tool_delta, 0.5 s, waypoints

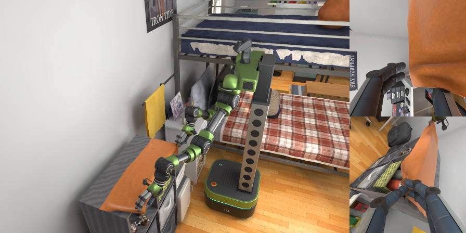R -6 1028 1255, -59 55 -59, -54 -81 -21, 0, tips 0 -6 146, 12 1 147, -12 3 147. L -203 1014 748, -61 35 -71, 23 94 27, 9, tips 0 13 146, 12 -13 146, -12 -12 147. Camera 1985, -2 54 84, 100 3 0

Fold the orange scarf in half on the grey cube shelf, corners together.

R500500500500500500500t500533477i500474483m500472483 L500501498500500500491t500490500i500509500m500509500
